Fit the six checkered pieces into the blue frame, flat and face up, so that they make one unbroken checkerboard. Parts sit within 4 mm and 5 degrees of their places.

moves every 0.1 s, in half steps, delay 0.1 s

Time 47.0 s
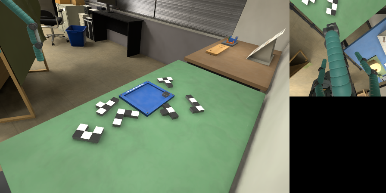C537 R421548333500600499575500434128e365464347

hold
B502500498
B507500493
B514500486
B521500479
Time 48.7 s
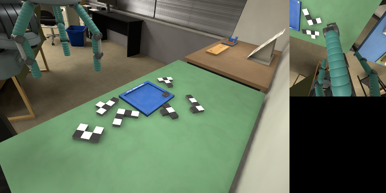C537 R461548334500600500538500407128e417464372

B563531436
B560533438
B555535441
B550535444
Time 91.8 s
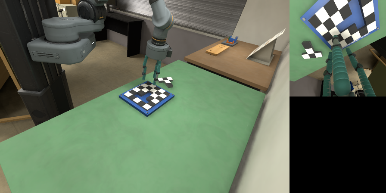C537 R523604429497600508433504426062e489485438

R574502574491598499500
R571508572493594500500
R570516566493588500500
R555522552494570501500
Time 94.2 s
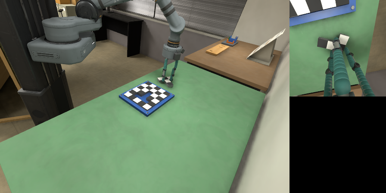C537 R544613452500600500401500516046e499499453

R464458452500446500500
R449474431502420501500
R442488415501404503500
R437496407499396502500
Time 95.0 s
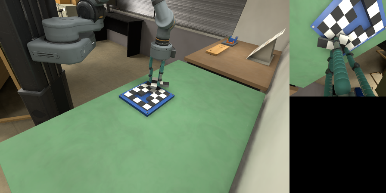C537 R522605420501600500455501411046e487484432

R440506414499400502500
R447510425499414502500
R463514449499440502500
R479514473499466502500
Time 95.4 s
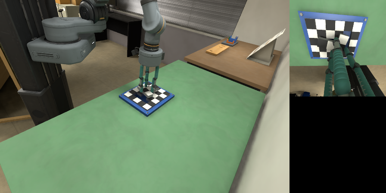C537 R510607402500600500521500402046e485482419

R493510489499484502500
R499506497
hold
hold
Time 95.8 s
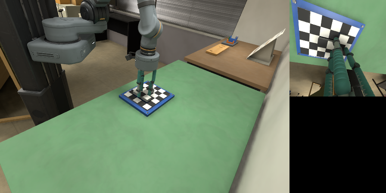C537 R509609400500600500532500405046e485483417

hold
R500502500
R498504499
R497506501
R499508502
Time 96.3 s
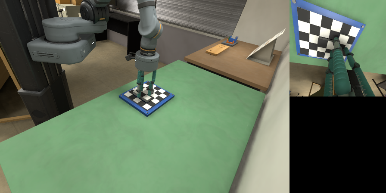C537 R509609400500600500532500405046e486484417

R500508500
R500508500
R500506500
R500506500
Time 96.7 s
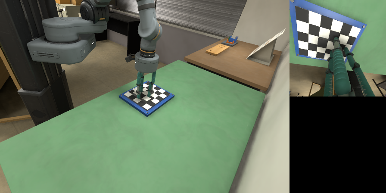C537 R509611400500600500532500405046e487485416

R500508500
R500508500
R500506500498500499514
R500502500498500499508
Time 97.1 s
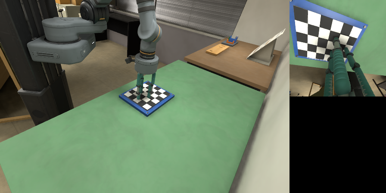C537 R509613400500600500532500405046e487486416

hold
hold
hold
hold
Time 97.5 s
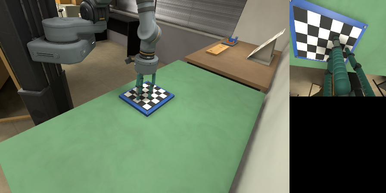C537 R509613400500600499532499405054e487486416

R500490500
R500478500500500500540
R502450501500500500540
R504424505502500501540
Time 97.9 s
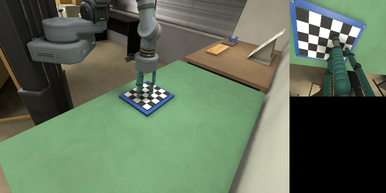C537 R509607400500600499532499405057e484482418

R507404511502500501540
R514396516500500500540
R516400517500500500540
R515414518502500501540
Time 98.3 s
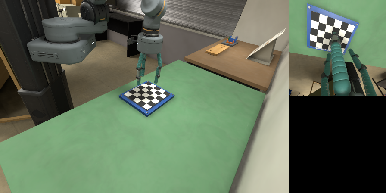C537 R511586403501600499531499405091e475471427

R512442512502500501538
R507470507
R503488502
hold
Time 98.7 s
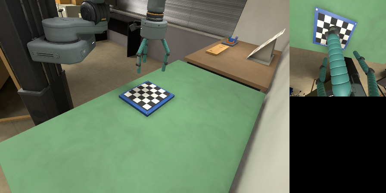C537 R513578405500600500531500405126e472469430

hold
hold
hold
hold
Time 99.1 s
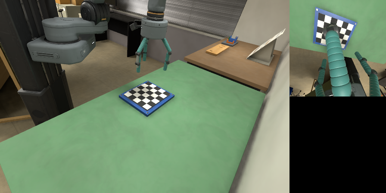C537 R513577405500600500531500405128e472469430

hold
hold
hold
hold
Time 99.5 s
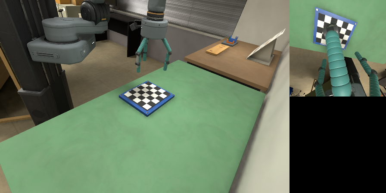C537 R513577405500600500531500405128e472469430

done
